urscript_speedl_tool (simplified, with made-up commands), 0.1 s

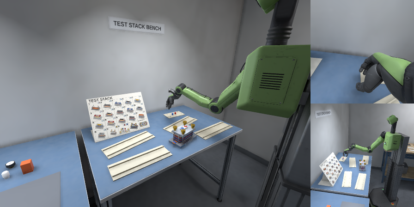R 117 425 1150, -26 96 -4, -14 0 99, 33, tips 15 23 124, 24 71 125, 6 71 125, -10 41 65. Base. Camera 559, 0 32 95, 100 -1 0

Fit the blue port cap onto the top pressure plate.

speedl(in_tool([-0.119, 0.172, 0.033, 0.02, -0.45, -0.12]), a=5)
rq_move(187)
set_thumb([0.011, 0.093, -0.010])
set_index([-0.010, -0.040, 0.000])
set_middle([0.000, -0.045, -0.010])
set_ring([0.000, 0.000, 0.000])
set_base([0.000, 0.000, 0.00])
